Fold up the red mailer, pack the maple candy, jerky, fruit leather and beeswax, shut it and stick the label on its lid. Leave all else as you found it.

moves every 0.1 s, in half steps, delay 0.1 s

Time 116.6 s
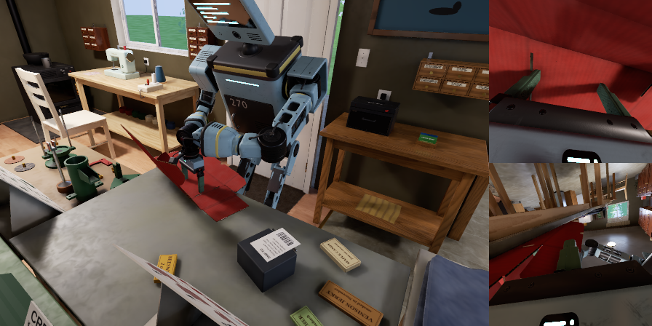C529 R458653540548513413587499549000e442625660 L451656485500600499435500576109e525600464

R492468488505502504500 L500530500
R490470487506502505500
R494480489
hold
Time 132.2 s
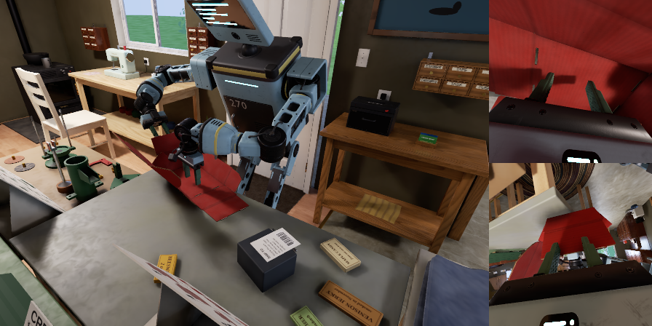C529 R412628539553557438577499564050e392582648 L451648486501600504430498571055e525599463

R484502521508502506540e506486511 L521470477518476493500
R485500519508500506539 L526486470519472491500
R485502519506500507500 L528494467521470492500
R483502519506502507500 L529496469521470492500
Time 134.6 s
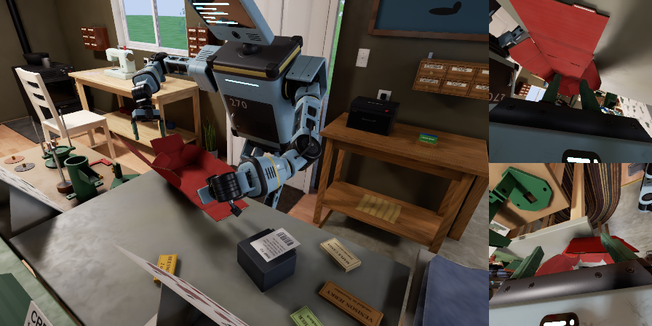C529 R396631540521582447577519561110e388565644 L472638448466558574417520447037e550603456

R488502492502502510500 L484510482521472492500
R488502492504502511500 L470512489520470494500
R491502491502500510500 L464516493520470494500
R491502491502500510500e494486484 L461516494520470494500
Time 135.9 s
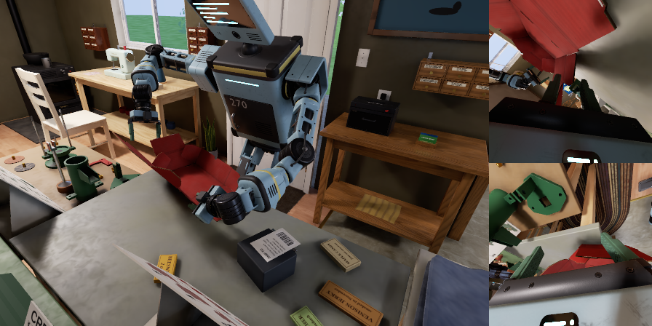C529 R391631537509586451574527561110e385556636 L460643443440541569449547428037e546608459

R502500501
hold
R501500503
hold
R500500500
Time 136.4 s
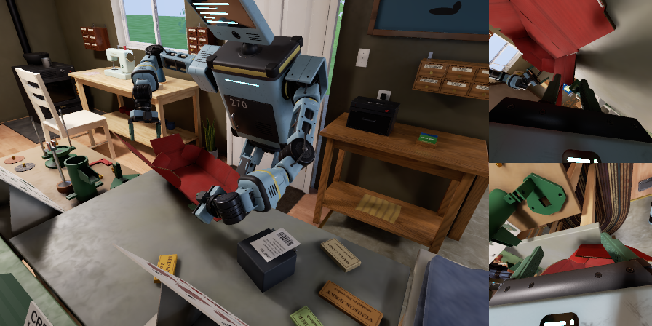C529 R391631537509587451574527561110e385556636 L460643443440541569449547428037e546608459

hold
L493500506502502501500
L486502518502506501500
L476502529503510499500
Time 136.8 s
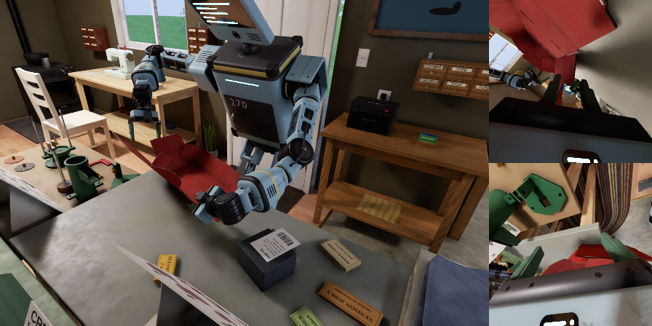C529 R391631537509586451574527561110e385556636 L459643444441540570448547429037e545608460

L468502538503512499500
L463502543504514500500
L463504545505516498500
L464504545505516498500
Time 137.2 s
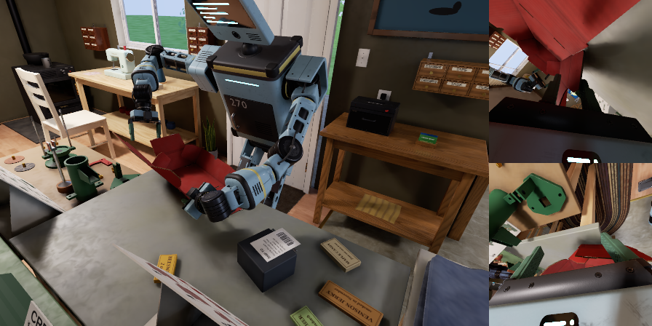C529 R391631537509587451574527561110e385556636 L452644452449539577441549436037e536607462

L465504544504514500500
L470504537503512499500
L480502526501510498500
L489502515
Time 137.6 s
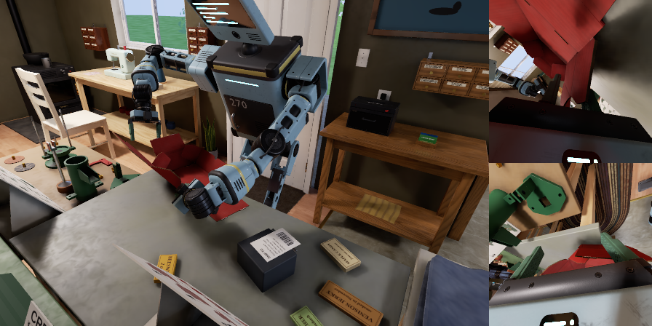C529 R391631537509587451574527561110e385556636 L445645461457537583436552444037e522603467

L496502505500502500500
L500502500
hold
hold
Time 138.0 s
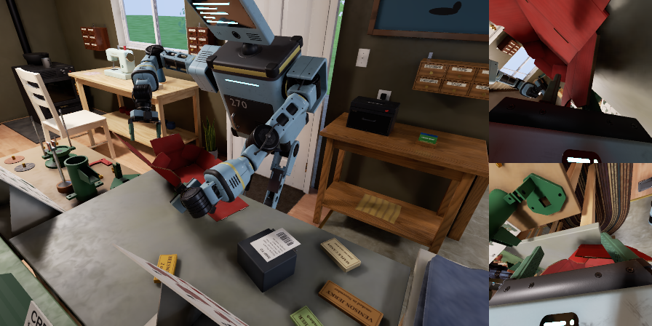C529 R391631537509587451574527561110e385556636 L444645462458537583435552445037e517600469

L500500500500500500464
hold
hold
hold
hold
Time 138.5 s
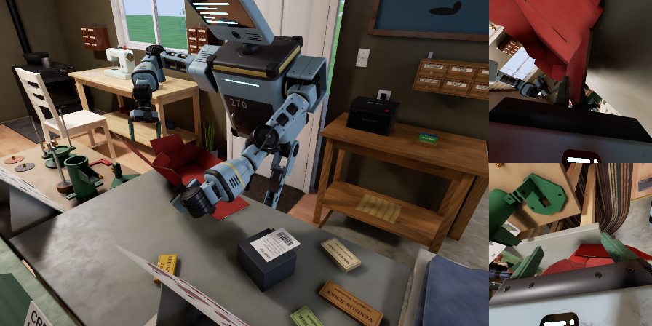C529 R391631537509586451574527561110e385556636 L444645462459536583435552445004e517600469

hold
hold
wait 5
L502502496500498500500
L501500492500494500500
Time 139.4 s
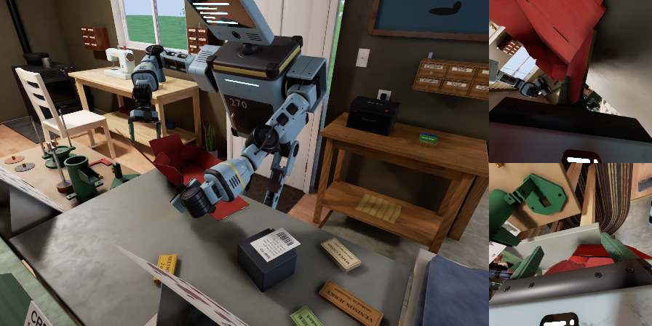C529 R391631537509586451574527561110e385556636 L444645462458536583435552445003e517600469

L504500486500490500500
L505500485499490502500
L506500483499488502500
L506500483500488500500
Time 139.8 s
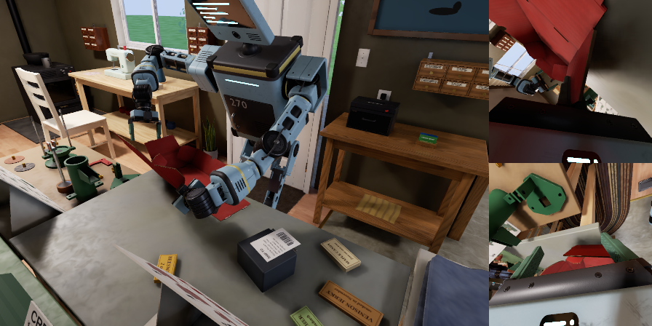C529 R391631537509586451574527561110e385556636 L445645459453537580439552440003e524604467

L506500483500490500500
L503500484500490500500
L505500485500488500500
L505500485500488500500
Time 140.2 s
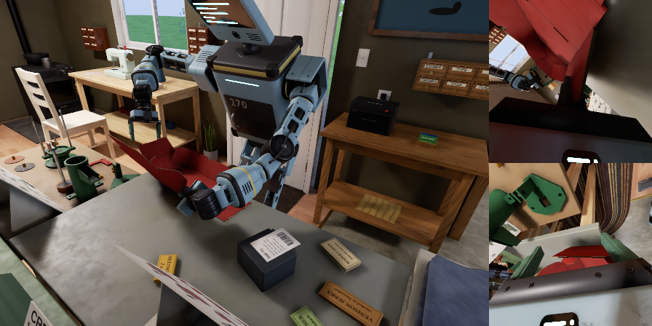C529 R391631537509586451574527561110e385556636 L446645456446537576444552435003e530607465

L505500485500488500500
L504502486500490500500
L504502491500492500500
L502502495500494500500
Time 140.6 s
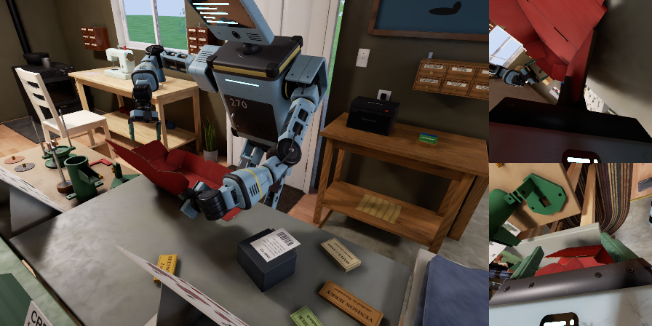C529 R391631537509586451574527561110e385556636 L447645453440537571450552431003e536610464

hold
hold
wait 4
R497500501499500502500
R493500506501502503500
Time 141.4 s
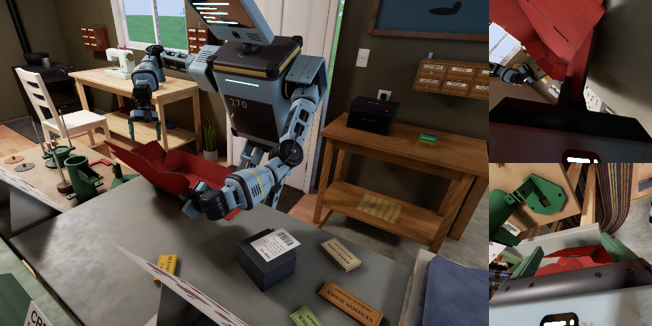C529 R391631537509586451574527561110e385556636 L447645452439536570451552430003e537611464

R491500511
R487502514499502502500e508512517
R484504517501502503500
R484504517501502503500e509516519
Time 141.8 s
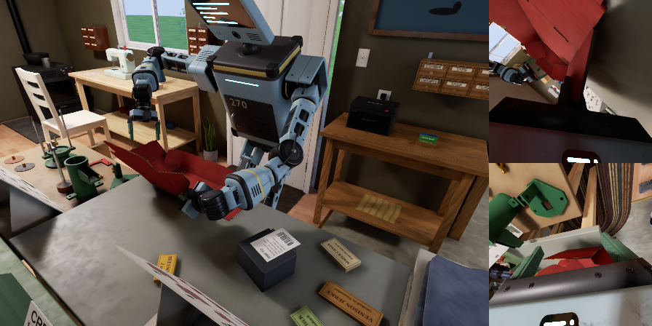C529 R389632539507587451575528560110e386558639 L447645452439536570451552430003e537610464

R487506518502502501500 Le504498495
R489508515500502500500e509528519
R492510512 Le503502497
R496510509e507526514
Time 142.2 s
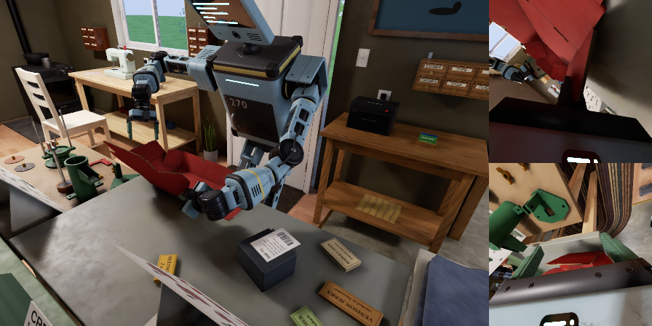C529 R386633543506587451575529559110e388564644 L447645452439536570451552430003e537610464

R504514506501498498500e504526506
R507510499500496500500e503530503 Le504508500
R511514494501494498500e504544502
R515510485498490499500
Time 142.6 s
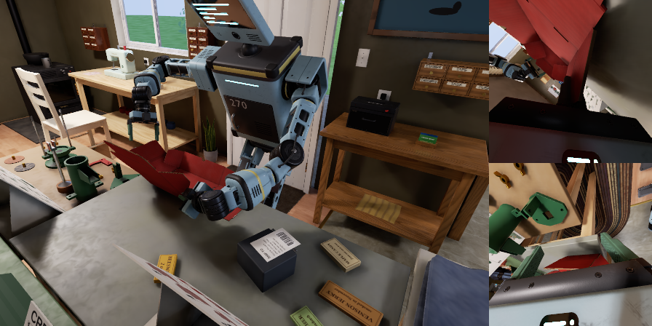C529 R387636544507587451575528560110e390571646 L447645452439536570451552430003e538611463

R522518481499488497500e499548488
R522514481499490497500
R519506482498490499500e497526488
R518506484498490499500
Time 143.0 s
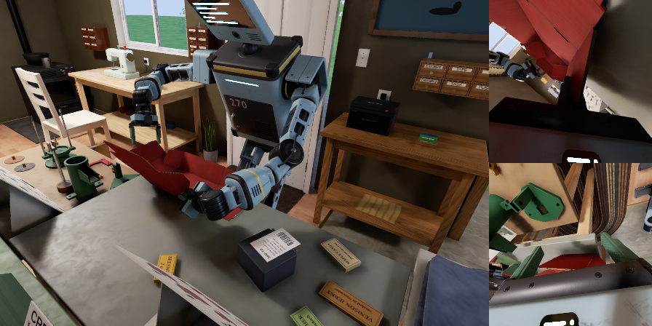C529 R390638541511586451571528565110e390580644 L447645452439536570451552430003e538610464

R515504485500492500500e496518485
R513502486500494500500
R509500489499496502500
R506502496500498500500
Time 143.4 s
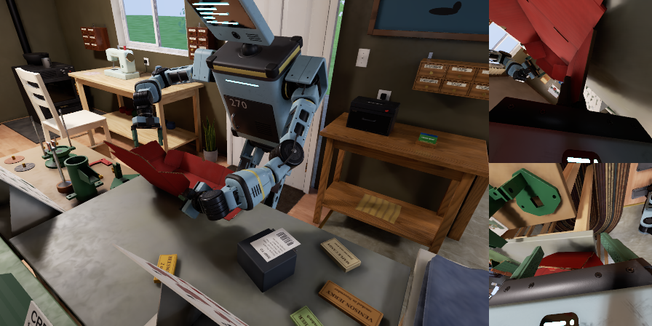C529 R394639537514586451566528569110e389585641 L447645452439536570451552430003e538610464

hold
hold
R508502493
R520504485
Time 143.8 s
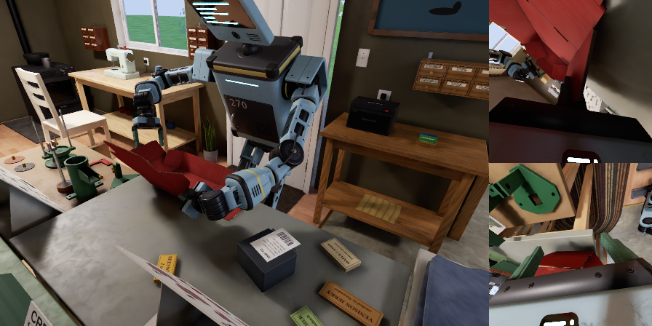C529 R395639537515586451566528570110e389586641 L447645452439536570451552430003e538610464

R529504478
R535502476
R535494476499498502500
R534486478497498503500
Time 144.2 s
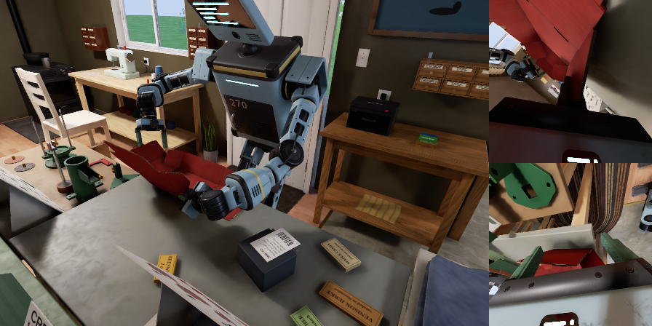C529 R401640533515586451566528570110e389593636 L447645452439536570451552430003e538610464

R535482481497498503500e497514481
R538482480495496502500
R540482479493496501500
R544490480495498502500
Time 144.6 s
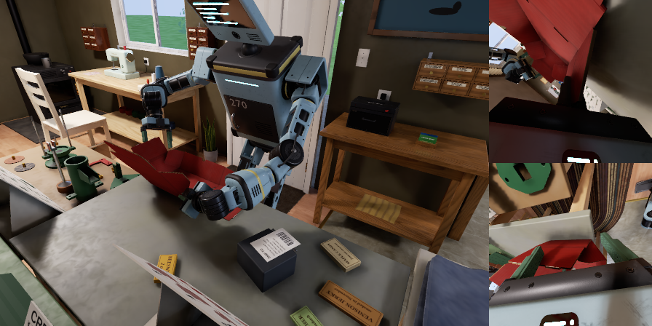C529 R408636528514585449564532570110e389597632 L447645452439536570451552430003e538610464

R542498484498498505500
R541506488500498509500
R536508488501500513500
R530502492502502516500
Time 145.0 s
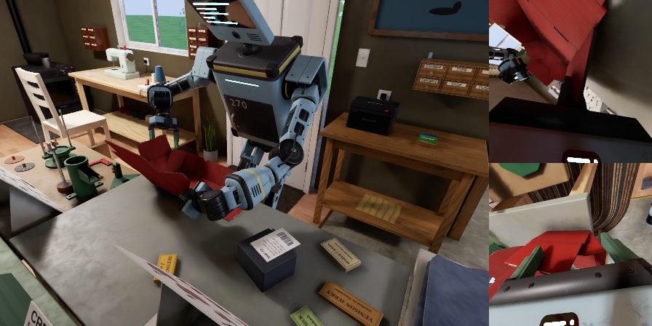C529 R417634524510584446562537569110e390603627 L447645452440537571451552431003e537610463

R527504494503502517500
R525504494503504517500
R524504495504508515500
R521504496506512511500
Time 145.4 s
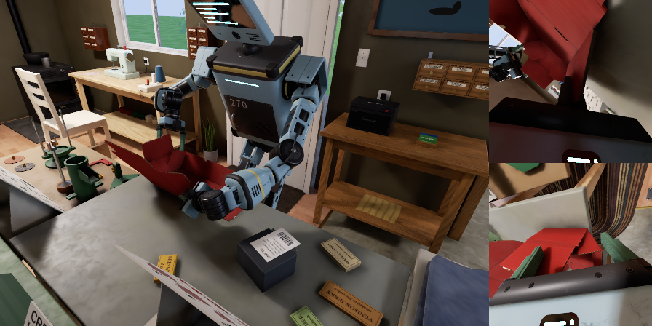C529 R423635523498585447558544569110e391610618 L447645452439537571451552431003e538610463

R520504496505514509500
R517502492503516508500
R514502493504518506500
R511502494502518505500
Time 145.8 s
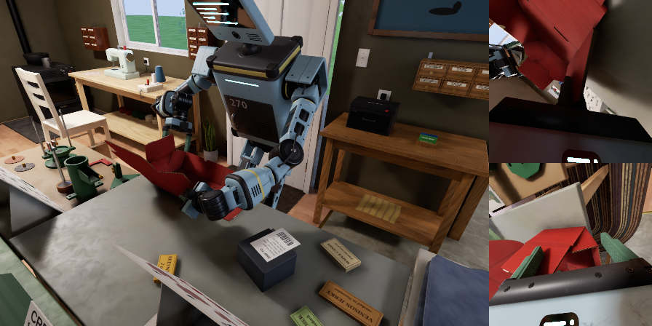C529 R427636522486586451562546563110e394617608 L447645452440537571451552431003e537610463

R509500495501518503500
R507500494501518503500
R507500494501518503500
R509500495501516503500
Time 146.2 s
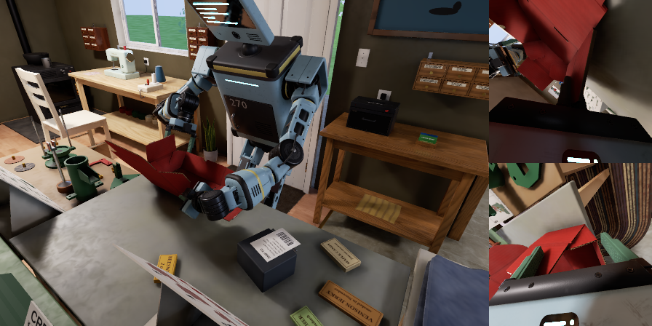C529 R429636521477586455569547554110e398621600 L447645452440537571451552431003e537610463

R508502497501512503500
R505502498502508501500
R503500499500504500500
R500500500500502500500
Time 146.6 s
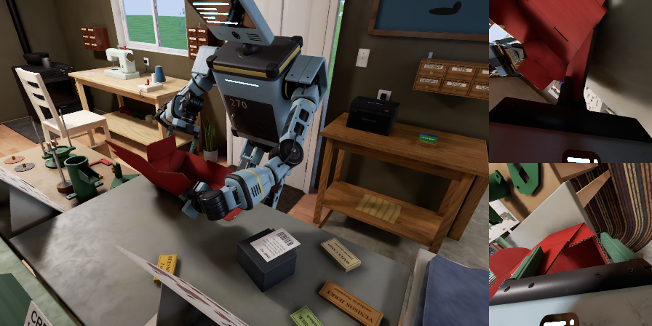C529 R431636520471586458574548547110e401624594 L447645452440537571451552431003e537610463

hold
hold
L498502499499498502500
R501500498499498502500 L497500501496498505500
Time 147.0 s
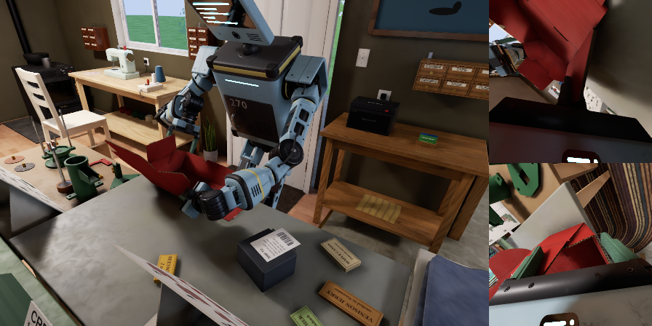C529 R431636520471586458574548547110e401624594 L447645452440537571451552431003e537610463

R500498496497498503500 L498498504493498506500
R497498492495498502500 L500498504490498509500
R497496492495498502500 L500496504489498510500
R497496492494498504500 L503496503487500510500
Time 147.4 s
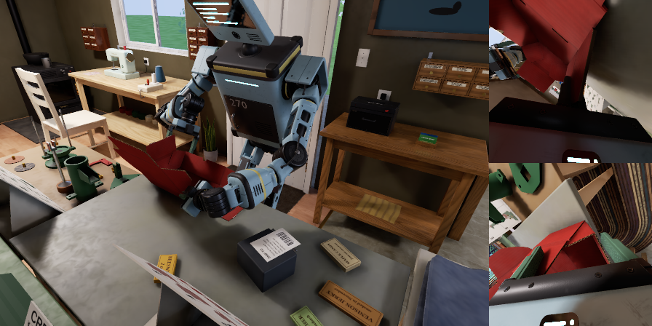C529 R430636519470584456573550546110e401624594 L448644453437538568449546427003e541612463

R497494492494498504500 L503498503488500508500
R497496492494500504500 L502498505488500508500
R497496492494500504500 L503498508487500510500
R496498494494498504500 L504498506487500510500
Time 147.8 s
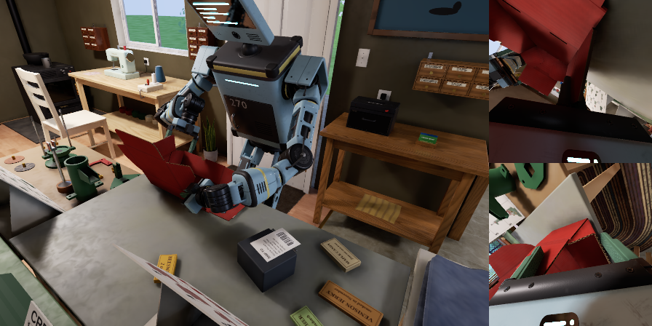C529 R430635517468581452571554544110e400624595 L448644454435540564446535423003e546614463

R494498493 L504498506490500509500
R494496493497498503500 L502498505490500509500e519502497
R495496491494498504500 L504498506488502508500
R495496491493498506500 L506498507488502508500
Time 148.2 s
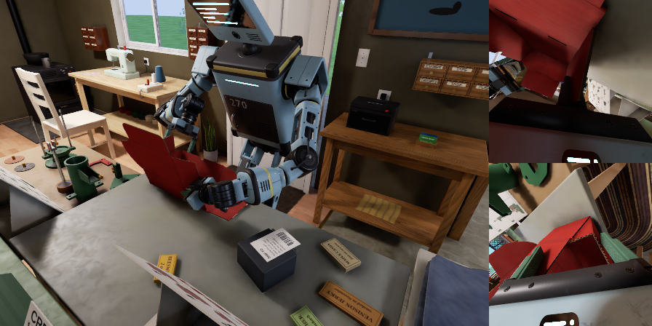C529 R429634516467579449569558543110e400623595 L449643455432541560445524420003e551616463

R495496491494500504500 L505500509487502510500
R495496491494500504500 L504500506487500510500
R495496491494498504500 L504500506488500508500
R495496491494498504500 L504500506490502509500
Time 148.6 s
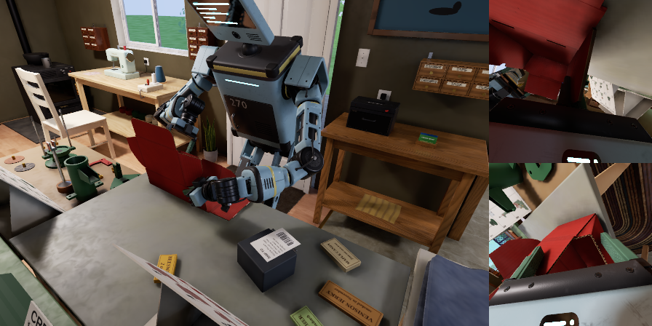C529 R428633514464575445567562541110e400623596 L450643456429542556444512418003e556617464

R494496493494498504500 L504500506490502509500
R494498495 L504500506490502507500
R497498497497500501500 L503500503494502504500
R499498497497500501500
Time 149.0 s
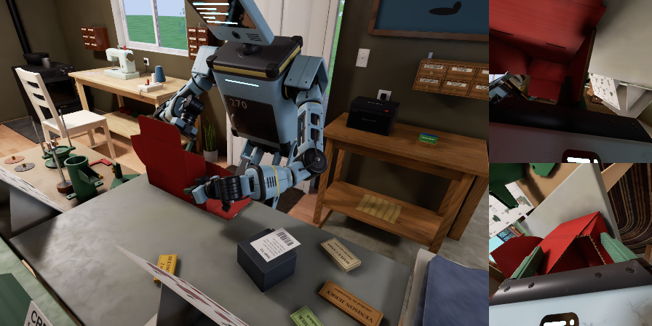C529 R426632513464573442566564540110e399622597 L451643457426542552443503418003e559619465

hold
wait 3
R498502499
R497504497 L501502503
R495504496
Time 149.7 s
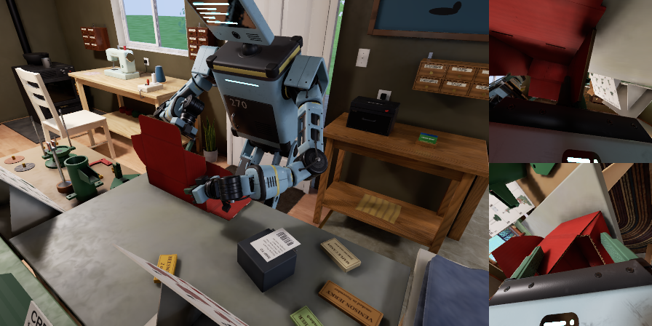C529 R426632513464572441566565539110e399622598 L451643457426543552443502418003e559619465

R496506494
R496506494
R497506492 L500502500
R496506494
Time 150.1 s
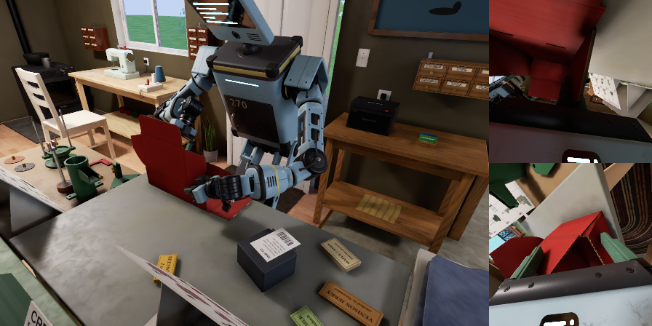C529 R426633512464572441565565539110e399622598 L451643457426543552443502418003e560619465

R496506494
L501504503
hold
R499500497
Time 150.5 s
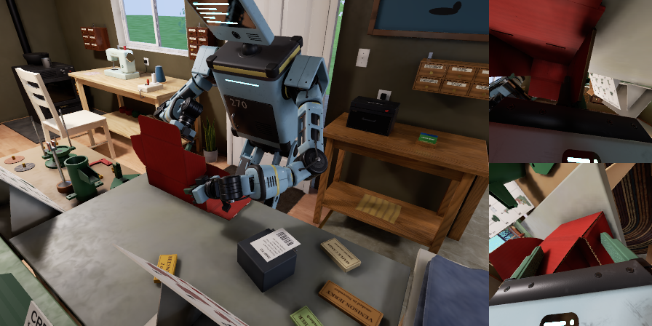C529 R425634511463572441565565539110e399622598 L451643457426543552443502418003e560619465

hold
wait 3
R501498498499496502500
R502498496498492504500
R502498496499488506500
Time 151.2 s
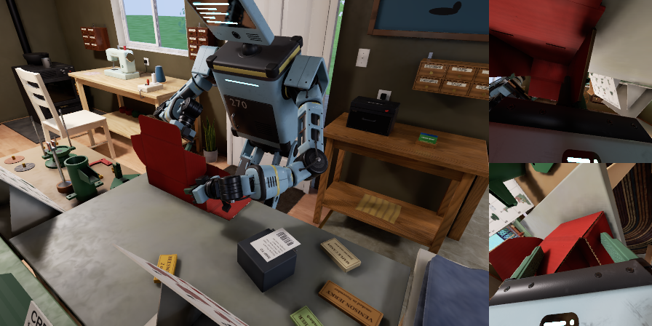C529 R425634510464572440564565540110e399622598 L451643457426542552443502418003e560619465

R502498496499488508500
R502498496497488507500
R504498495498488505500
R504500495500486504500
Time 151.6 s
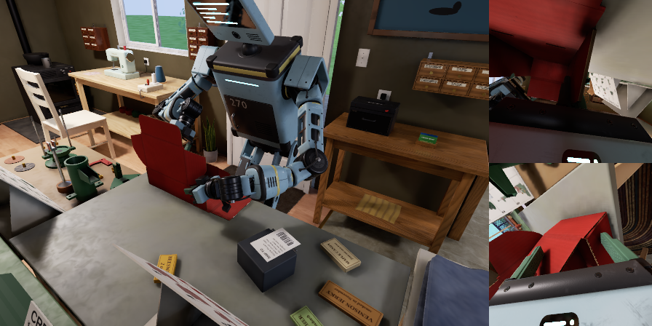C529 R426634510466570437557569545110e397620600 L451643457426542552443502418003e560619465

R504500495501486503500
R504500495501486503500 L499504502
R505500494501486503500
R505502494503486503500
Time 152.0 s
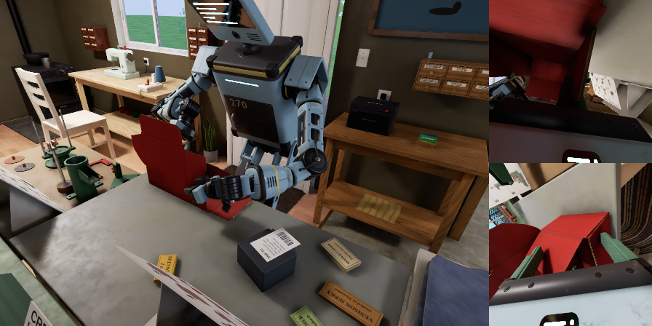C529 R427633509471569434551570551110e396618602 L451643457426542553443502418003e559619465

R502502495504486502500
R502502495503486499500
R504502495501486498500
R504502495500486500500
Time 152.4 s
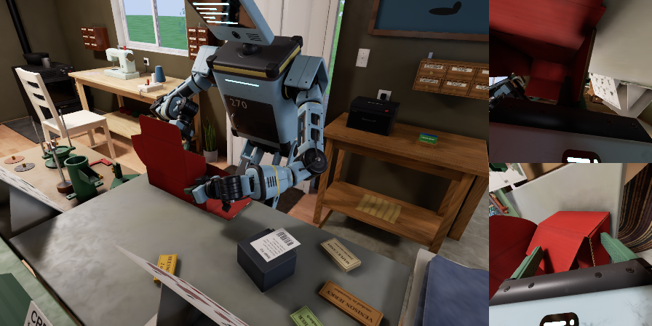C529 R428634508478571433545569557110e394616603 L451643457426543552443502418003e559619465

R504502495502486501500
R504504495503484499500
R504504495503486499500
R502502496503492499500
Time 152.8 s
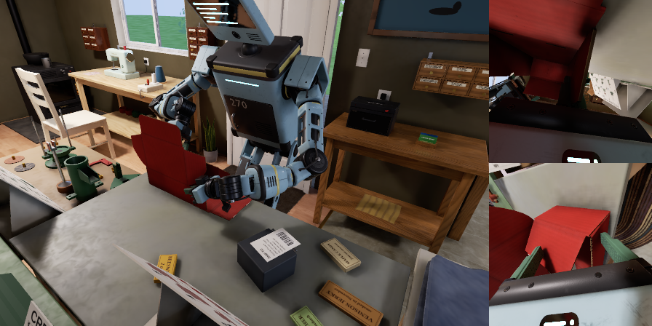C529 R429634508486572432539568563110e392614605 L451643457426543552443502418003e559619465

R501502498500494500500
R499502497
hold
hold
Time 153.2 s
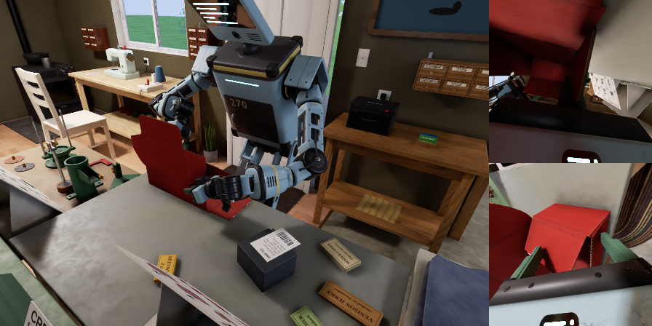C529 R429634508488572431537567564110e391613606 L451643457426543552443502418003e559619465

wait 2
R501502498502498501500
R502502496506496501500
R502504495509492500500
R503504493512490499500
